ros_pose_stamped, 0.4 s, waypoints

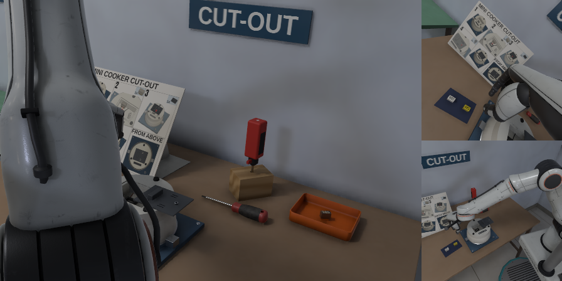R 369 601 149, 0 0 -100, 91 42 0, 12, tips 21 43 176, 22 90 178, 9 62 105, -14 57 93, -30 55 85. Base. Camera -40 -254 590, 64 66 -39, 73 -68 5
pose: {position: {x: 0.3686, y: 0.6008, z: 0.1487}, orientation: {x: 0.538, y: 0.843, z: 0.000, w: 0.002}}
gripper: {position: 0.0123}
thumb: {thumb_x: 0.0214, thumb_y: 0.0426, thumb_z: 0.1763}
index: {index_x: 0.0218, index_y: 0.0905, index_z: 0.1782}
middle: {middle_x: 0.0092, middle_y: 0.0619, middle_z: 0.1055}
ring: {ring_x: -0.0138, ring_y: 0.0574, ring_z: 0.0935}
little: {little_x: -0.0301, little_y: 0.0554, little_z: 0.0848}
base: {forward: 0.0000, left: 0.0000, turn_left: 0.000}

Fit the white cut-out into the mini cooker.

pose: {position: {x: 0.3155, y: 0.6790, z: 0.0725}, orientation: {x: 0.563, y: 0.827, z: 0.014, w: 0.008}}
gripper: {position: 0.0120}
thumb: {thumb_x: 0.0214, thumb_y: 0.0427, thumb_z: 0.1763}
index: {index_x: 0.0215, index_y: 0.0900, index_z: 0.1781}
middle: {middle_x: 0.0092, middle_y: 0.0618, middle_z: 0.1050}
ring: {ring_x: -0.0138, ring_y: 0.0575, ring_z: 0.0936}
little: {little_x: -0.0300, little_y: 0.0558, little_z: 0.0848}
base: {forward: 0.0001, left: 0.0000, turn_left: 0.000}
